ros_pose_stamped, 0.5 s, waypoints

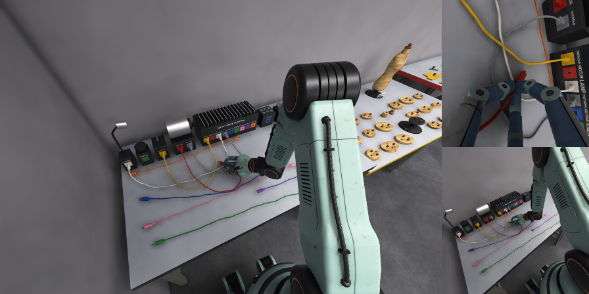R 481 -21 19, 66 45 -60, 73 -55 40, 1, tips 0 -9 147, 6 4 146, -9 5 148. Base. Camera 47 181 681, 62 -24 -75, -37 -93 0
pose: {position: {x: 0.4811, y: -0.0212, z: 0.0189}, orientation: {x: -0.758, y: -0.475, z: -0.446, w: 0.014}}
gripper: {position: 0.0015}
thumb: {thumb_x: 0.0000, thumb_y: -0.0086, thumb_z: 0.1474}
index: {index_x: 0.0063, index_y: 0.0039, index_z: 0.1461}
middle: {middle_x: -0.0087, middle_y: 0.0052, middle_z: 0.1476}
base: {forward: 0.0000, left: 0.0000, turn_left: 0.000}

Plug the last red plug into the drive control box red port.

pose: {position: {x: 0.4804, y: -0.0236, z: 0.0375}, orientation: {x: -0.745, y: -0.466, z: -0.478, w: 0.015}}
gripper: {position: 0.0000}
thumb: {thumb_x: 0.0000, thumb_y: 0.0004, thumb_z: 0.1430}
index: {index_x: 0.0034, index_y: 0.0029, index_z: 0.1464}
middle: {middle_x: 0.0093, middle_y: -0.0018, middle_z: 0.1386}
base: {forward: 0.0003, left: 0.0000, turn_left: 0.000}
